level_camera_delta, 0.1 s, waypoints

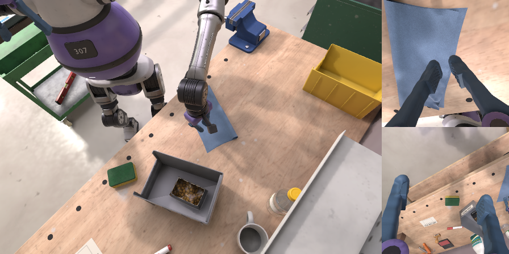R -476 363 492, 0 100 0, 100 0 6, 100. L -39 710 369, 6 100 3, -70 6 -71, 13. Camera 783, -10 89 45, 99 11 0

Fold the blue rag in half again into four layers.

R500500500 L483497537501514498511
